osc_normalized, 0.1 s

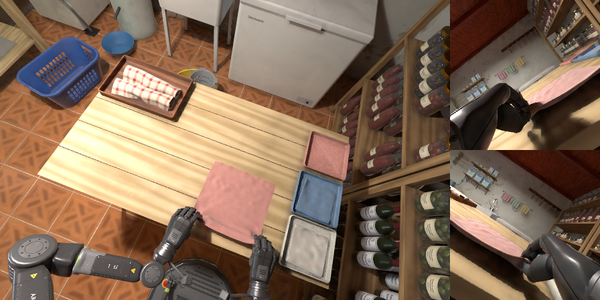R 438 -100 34, 67 13 -73, 74 4 68, 0, tips 15 45 122, 20 55 126, 4 52 125, -12 47 120, -27 50 110. L 439 137 36, 66 -13 -74, -74 7 -67, 0, tips 16 -44 122, 21 -55 126, 4 -52 124, -12 -52 121, -27 -52 110. Base. Camera 377 81 858, 39 5 -92, 35 -93 9

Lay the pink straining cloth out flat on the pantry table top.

[-0.022, 0.001, -0.014, 0.000, 0.000, 0.000, 1.00, 0.000, 0.000, 0.000, 0.000, 0.000, 0.000, 0.000, 0.000, 0.000, 0.000, 0.000, 0.000, 0.000, 0.000, 0.000, -0.024, 0.003, -0.018, 0.000, 0.000, 0.000, 1.00, 0.000, 0.000, 0.000, 0.000, 0.000, 0.000, 0.000, 0.000, 0.000, 0.000, 0.000, 0.000, 0.000, 0.000, 0.000, 0.000, 0.000, 0.000]
